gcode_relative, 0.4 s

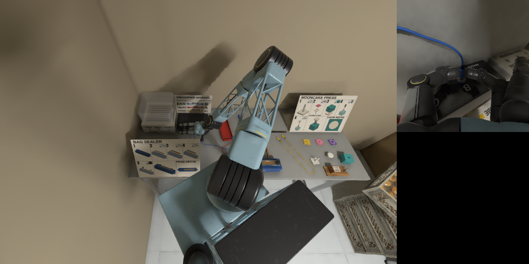R 588 -151 46, 46 29 -84, 42 76 50, 6, tips 0 -17 158, 30 116 164, 0 13 160, -30 119 162. Base. Head -32 57. Camera 0 167 1097, 46 -28 -84, -52 -85 0

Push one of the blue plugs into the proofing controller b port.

G91 G1 X2.6 Y-0.3 Z-0.2 A0.0 B0.0 C0.0 S0.0
